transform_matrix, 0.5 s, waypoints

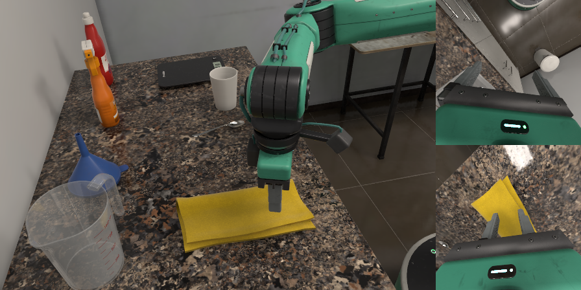R 573 -511 74, -6 -2 -100, 92 39 -6, 41. L 565 -109 271, 0 0 -100, 0 100 0, 110. Camera 977 -306 532, -62 -50 -61, -57 81 -8
right matrix: -0.389 0.919 -0.063 0.573 0.921 0.389 -0.018 -0.511 0.007 -0.065 -0.998 0.074; gripper: 0.041
left matrix: -1.000 0.000 -0.002 0.565 0.000 1.000 0.002 -0.109 0.002 0.002 -1.000 0.271; gripper: 0.110

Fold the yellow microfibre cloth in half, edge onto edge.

right matrix: -0.702 0.711 -0.040 0.544 0.712 0.701 -0.034 -0.467 0.004 -0.052 -0.999 0.068; gripper: 0.036
left matrix: -1.000 0.000 -0.001 0.565 0.000 1.000 0.001 -0.109 0.001 0.001 -1.000 0.271
